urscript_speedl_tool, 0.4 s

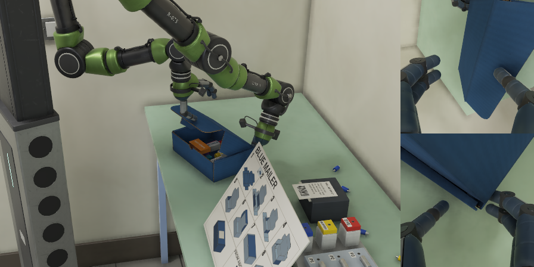R 177 990 1641, -22 93 28, 24 -23 94, 52, tips 0 -35 145, 12 34 147, -12 34 147. L 7 817 1660, 46 78 42, -58 63 -52, 76, tips 0 47 145, 12 -46 147, -12 -46 146. Base. Camera 1043, 0 48 87, 100 0 0

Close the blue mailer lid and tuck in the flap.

speedl(in_tool([0.000, 0.000, 0.000, -0.01, 0.01, 0.00]), a=5) # right
rq_move(149) # right
set_thumb([0.000, 0.000, 0.000]) # right
set_index([0.000, 0.000, 0.000]) # right
set_middle([0.000, 0.000, 0.000]) # right
speedl(in_tool([0.002, 0.030, 0.051, -0.06, 0.00, 0.00]), a=5) # left
rq_move(98) # left
set_thumb([0.000, 0.000, 0.000]) # left
set_index([0.000, 0.000, 0.000]) # left
set_middle([0.000, 0.000, 0.000]) # left
set_base([0.000, 0.000, 0.000])
